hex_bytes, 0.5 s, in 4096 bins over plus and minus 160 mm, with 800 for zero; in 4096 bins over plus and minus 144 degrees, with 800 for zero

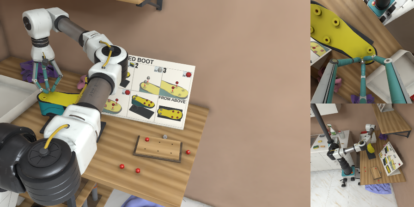R -392 656 933, 0 100 0, -100 0 7, 13, tips 0 -12 198, 13 3 199, -9 9 199. Camera 840, 5 60 80, 100 -8 0

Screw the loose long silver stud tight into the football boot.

8027FF80A800800800D7A80066E87A9EA85E8AB69C9878B8
